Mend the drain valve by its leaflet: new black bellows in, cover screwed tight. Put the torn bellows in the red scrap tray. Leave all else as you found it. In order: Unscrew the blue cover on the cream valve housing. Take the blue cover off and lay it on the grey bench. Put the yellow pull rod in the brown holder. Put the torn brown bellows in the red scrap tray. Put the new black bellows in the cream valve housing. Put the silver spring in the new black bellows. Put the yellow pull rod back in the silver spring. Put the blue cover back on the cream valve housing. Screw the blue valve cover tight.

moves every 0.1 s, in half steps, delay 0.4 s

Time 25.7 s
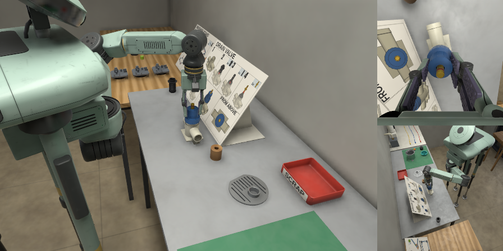C534 R502621461500600500401500484040e415574482

R498500499500390500500e501506503
R500500500500388500500e500500500
R501500498500386500500e498496499
R501500498500386500500e499502502
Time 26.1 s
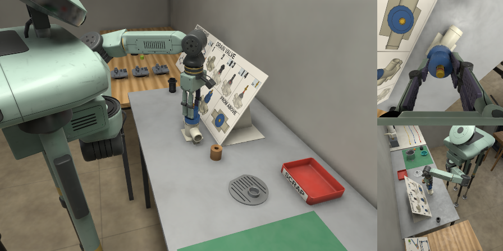C534 R502621462500600501445500417040e415574482

R501500498500388500500e501508506
R500500500500388500500e498498499
R500500500500388500500e498498499
R500500500500388500500e501506503
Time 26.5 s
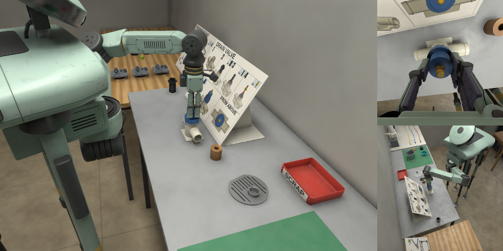C534 R502621462500600500513500401040e415574482

R501500498500388500500e498498499
R501500498500390500500e499494497
R500500500500388500500e501504503
R500500500500386500500e498498499
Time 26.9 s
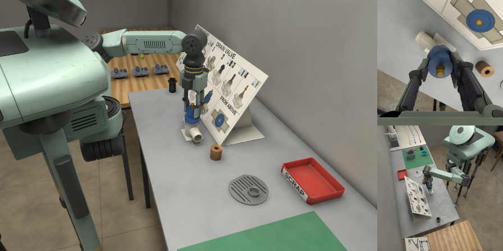C534 R502621461499600500587500451040e415574482

R500500500500396500500e500500500
R500500500500412500500e496492495
R500500500500442500500
R500500500500474500500
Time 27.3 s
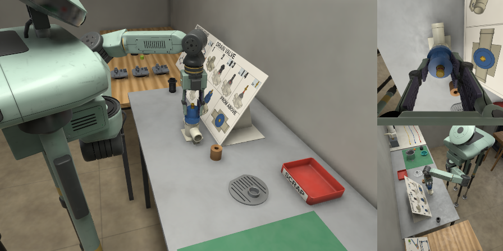C534 R502621461500600500596500529040e415574482

hold
hold
R500500500500500500515
R500500500500500500513
